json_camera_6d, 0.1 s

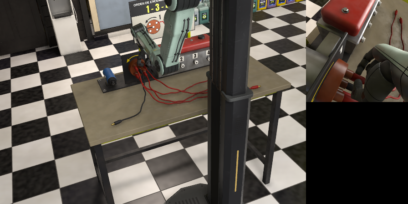R -56 -207 2039, -37 75 55, 90 14 41, 2, tips 19 42 128, 25 71 131, 8 54 76, -13 52 67. Base. Camera 1074, -9 -83 -55
{"arm": {"position": [-0.056, -0.207, 2.039], "rotation": [-0.229, -0.646, 0.728, 0.901, 0.143, 0.410], "gripper": 0.002, "thumb": [0.019, 0.042, 0.128], "index": [0.025, 0.071, 0.131], "middle": [0.008, 0.054, 0.076], "ring": [-0.013, 0.052, 0.067]}, "base": [0.000, 0.000, 0.000]}

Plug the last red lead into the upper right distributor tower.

{"arm": {"position": [-0.055, -0.204, 2.037], "rotation": [-0.235, -0.643, 0.729, 0.900, 0.139, 0.413], "gripper": 0.000, "thumb": [0.023, 0.054, 0.122], "index": [0.027, 0.057, 0.124], "middle": [0.008, 0.053, 0.076], "ring": [-0.013, 0.051, 0.067]}, "base": [0.000, 0.000, -0.001]}
